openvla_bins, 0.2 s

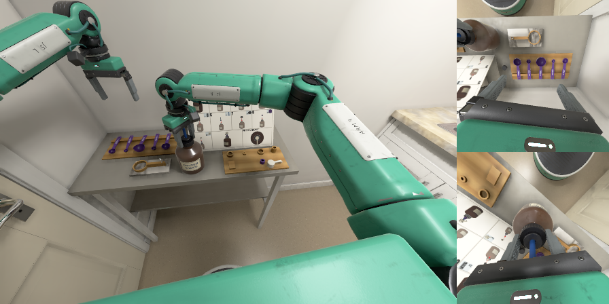R -162 -48 588, 0 69 72, -57 59 -57, 53. L -390 -200 546, 0 69 72, -100 -6 6, 110. Camera 548, 0 -69 -72

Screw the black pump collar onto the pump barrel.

128 129 129 128 148 151 113 128 128 128 128 128 128 255
